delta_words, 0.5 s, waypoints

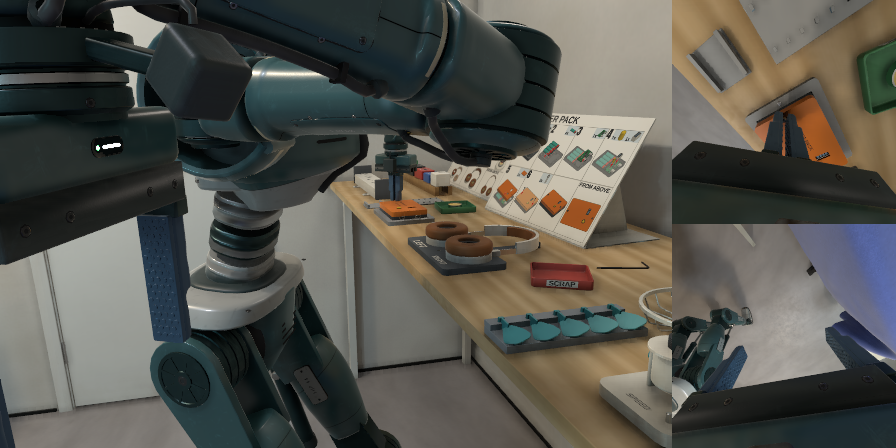R -118 125 226, 0 100 0, -28 0 -96, 110. L 159 302 1497, -1 100 0, 82 1 -57, 6. Base. Camera 1200, -1 24 97, 100 4 0

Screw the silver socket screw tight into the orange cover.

R right 0 L right 0 cw 45 close 1
